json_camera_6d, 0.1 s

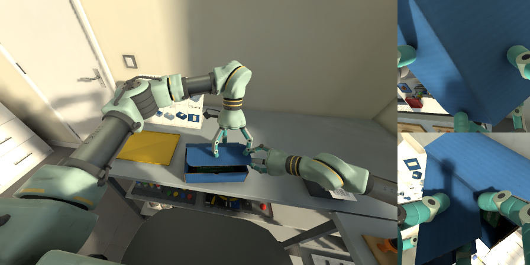R 203 103 545, -56 1 83, -46 83 -32, 39, tips 0 -25 147, 22 12 146, -27 16 145. L 110 56 491, 3 90 43, -7 -42 90, 102, tips 0 57 147, 52 -31 146, -50 -33 146. Base. Head 9 42. Camera 1407, 0 -74 -67
{"right": {"position": [0.203, 0.103, 0.545], "rotation": [0.688, 0.556, 0.466, -0.457, 0.831, -0.317], "gripper": 0.039, "thumb": [0.000, -0.025, 0.147], "index": [0.022, 0.012, 0.146], "middle": [-0.027, 0.016, 0.145]}, "left": {"position": [0.110, 0.056, 0.491], "rotation": [-0.997, 0.054, -0.055, -0.073, -0.423, 0.903], "gripper": 0.102, "thumb": [0.000, 0.057, 0.147], "index": [0.052, -0.031, 0.146], "middle": [-0.050, -0.033, 0.146]}, "base": [0.000, 0.000, 0.000], "head": [0.166, 0.733]}

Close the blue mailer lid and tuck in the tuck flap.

{"right": {"position": [0.209, 0.109, 0.534], "rotation": [0.688, 0.545, 0.480, -0.436, 0.838, -0.327], "gripper": 0.048, "thumb": [0.000, -0.029, 0.147], "index": [0.024, 0.014, 0.146], "middle": [-0.034, 0.018, 0.146]}, "left": {"position": [0.110, 0.057, 0.494], "rotation": [-0.997, 0.055, -0.058, -0.076, -0.429, 0.900], "gripper": 0.098, "thumb": [0.000, 0.057, 0.147], "index": [0.049, -0.028, 0.147], "middle": [-0.051, -0.026, 0.147]}, "base": [0.000, 0.000, 0.000], "head": [0.165, 0.733]}
